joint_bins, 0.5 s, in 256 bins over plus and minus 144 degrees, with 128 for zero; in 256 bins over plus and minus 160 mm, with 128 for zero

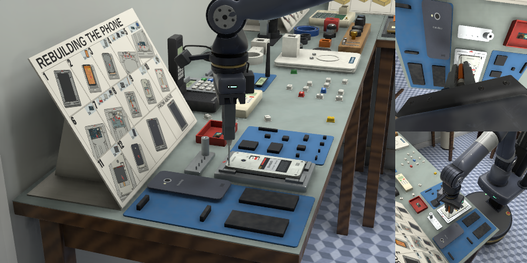R joints -7 37 73 0 70 -17, 560 60 93, 0 0 -100, 40 -92 0, 14. Torso joints 380. Base. Camera 253 1055 537, 32 -86 -39, -94 -34 -2

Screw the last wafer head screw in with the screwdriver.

128 128 128 128 128 181 1 128 128 128 128
